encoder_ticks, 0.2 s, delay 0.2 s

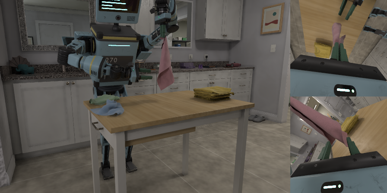R joints 101 32 -100 93 27 17 -95, 547 50 932, 22 97 -9, 74 -23 -63, 50. L joints 143 22 -91 70 -69 106 -39, 557 139 1166, 0 0 -100, -100 -1 0, 3. Torso joints 405. Base. Camera 1614 -535 1017, -87 45 -18, 46 89 -1
3195,2411,914,3106,2355,2240,965,50,3679,2297,1008,2846,1259,3255,1606,3,405,0,0,2048

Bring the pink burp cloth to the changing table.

3170,2392,912,3086,2276,2346,808,50,3680,2297,1008,2846,1259,3255,1606,4,405,0,0,2048
